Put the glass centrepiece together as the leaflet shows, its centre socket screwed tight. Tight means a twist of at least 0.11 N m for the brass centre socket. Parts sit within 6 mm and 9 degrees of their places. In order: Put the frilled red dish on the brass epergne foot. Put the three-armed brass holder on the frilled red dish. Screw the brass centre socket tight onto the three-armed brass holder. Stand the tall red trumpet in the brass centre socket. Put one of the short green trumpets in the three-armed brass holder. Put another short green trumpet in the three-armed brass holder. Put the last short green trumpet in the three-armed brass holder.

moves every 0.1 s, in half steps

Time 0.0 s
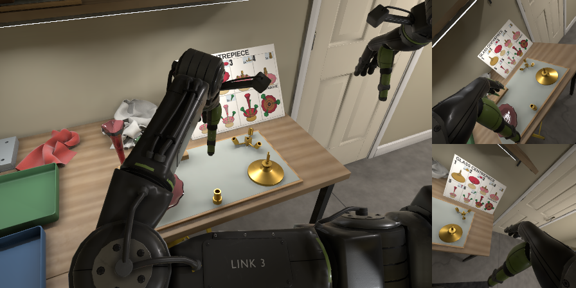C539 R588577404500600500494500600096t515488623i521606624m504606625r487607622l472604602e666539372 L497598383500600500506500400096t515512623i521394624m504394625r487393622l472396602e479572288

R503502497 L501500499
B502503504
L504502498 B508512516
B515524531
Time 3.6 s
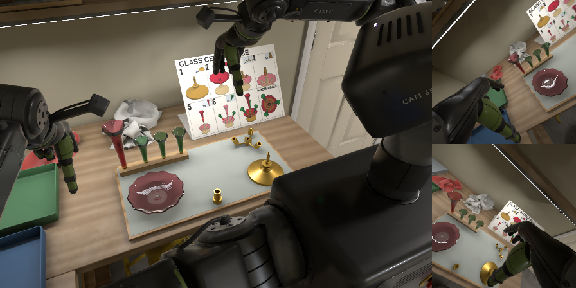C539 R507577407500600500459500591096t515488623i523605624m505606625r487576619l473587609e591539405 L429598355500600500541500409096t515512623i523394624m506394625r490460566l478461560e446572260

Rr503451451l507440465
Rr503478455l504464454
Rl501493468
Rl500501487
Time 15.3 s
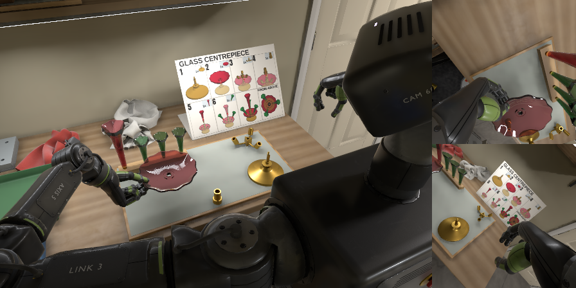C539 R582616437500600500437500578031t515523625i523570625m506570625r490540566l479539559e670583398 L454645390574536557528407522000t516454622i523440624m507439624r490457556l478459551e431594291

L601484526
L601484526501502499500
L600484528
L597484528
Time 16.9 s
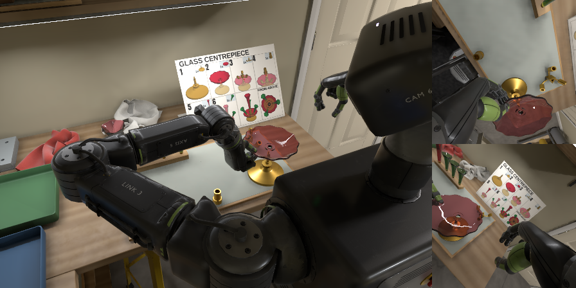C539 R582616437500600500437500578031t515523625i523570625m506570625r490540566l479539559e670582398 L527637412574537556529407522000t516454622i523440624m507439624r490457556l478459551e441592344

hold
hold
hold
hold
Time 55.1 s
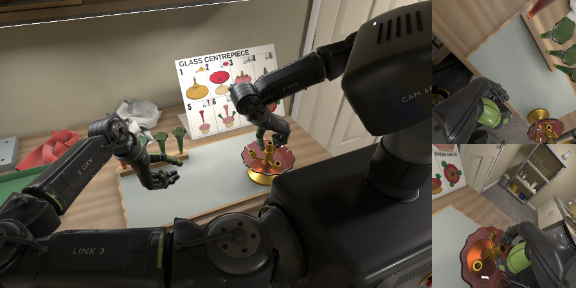C539 R540640423500600500586500551032t515523624i523570625m506570625r490540566l479539560e587567420 L473635391582541540536409518022t515472624i524435625m506434625r490459566l479461559e430592301

R503502500500392500500
R503500500500390500500e558472502
R504500498500390500500
R503502497500390500500e589502510
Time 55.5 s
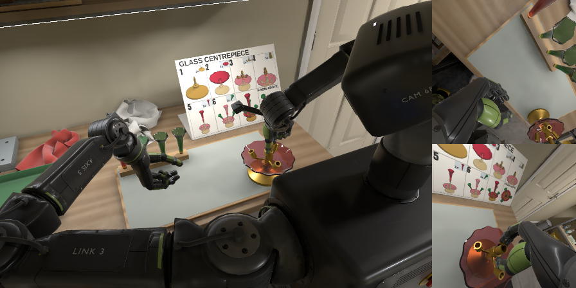C539 R540640424500600500530500595032t515523624i523570625m506570625r490540566l479539560e600562421 L473635391582541540536409518022t515472624i524435625m506434625r490459566l479461559e430592301

R501502499499392501500
R503502500499390501500
R504500501500392500500t500504500i500496500m500496500e612512492
R504500501501400501500
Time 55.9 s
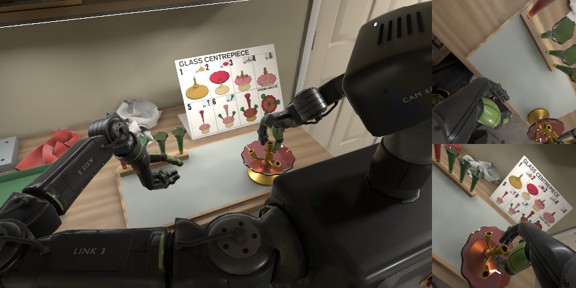C539 R540640424501600500443500582028t515525624i523568625m506568625r490540566l479539560e623566422 L473635391582541540536409518022t515472624i524435625m506434625r490459566l479461559e430592301

R503500500500410503500i500496500m500496500e574502482
R503502500499418501500t500503500i500496500m500496500e547482479
R501500501499432501500i500496500m500496500
R501500501499440501500t500503500i500496500m500496500
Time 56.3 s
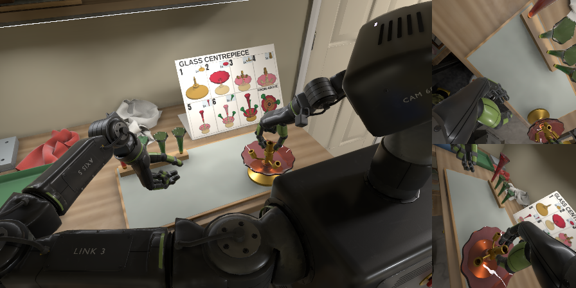C539 R541639423501600500407500537019t515528624i523563625m506563625r490540566l479539560e634564418 L473635391582541540536409518022t515472624i524435625m506434625r490459566l479461559e430592300

R501502501499444501500t500503500i500496500m501496500
R501500501499460501500t500503500i500496500m501501500
R503500500500482500500t500503500i500495500
R503502497t500501500i500499500m500499500
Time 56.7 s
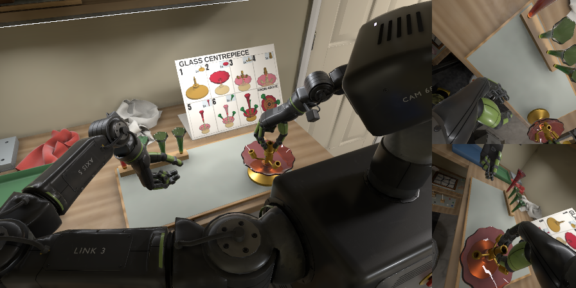C539 R541639424500600500401500514015t515531624i524560626m507563625r490540566l479539560e636566418 L473635391582541540536409518022t515472624i524435625m506434625r490459566l479461559e430592300

Rt500505499i499498499m499495499r500500499l500500499
Rt500504499r500500497l500500497
R503502500500518500500t501505499i500497499e504508501
R504502498500542500500t501506498i500497499m500497499r500500497l500500497e504518504
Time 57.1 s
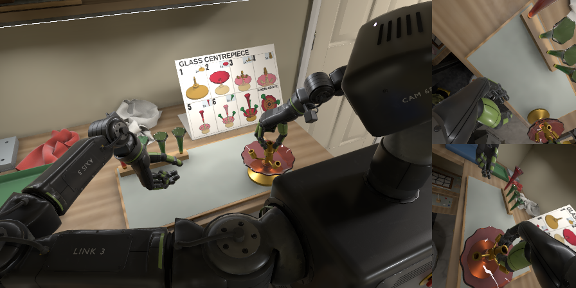C539 R541639424501600500403501524013t515532624i524560625m506561625r491540563l479539557e636566418 L473635391582541540536409518022t515472624i524435625m506434625r490459566l479461559e430592300

R503502497500556500500t501507498m500497499r500500497e500528508
R503502497500562500500t501508498i499496498m500496498l501501498
R501502499501574501500t501508498i499495498m500495498r499500497l501501498
R501502499501586501500t501509498i499494498m500494498l500501498
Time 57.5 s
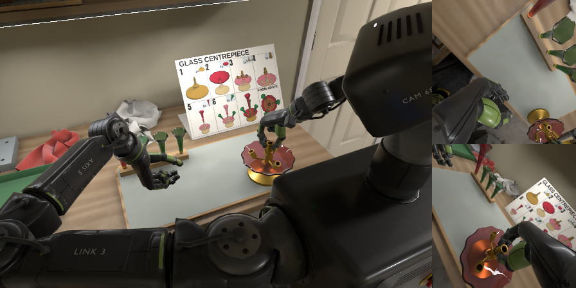C539 R541639424500600500427500569012t515533624i524560625m506561625r490540560l479540554e633570420 L473635391582541540536409518022t515472624i524435625m506434625r490459566l479461559e430592300

R501502499500596500500t501509497m500494498r500501497l500500498
R501502499499604499500l500500498
R501502499500608500500i498494498r500501498l500501498
R501502499501610499500
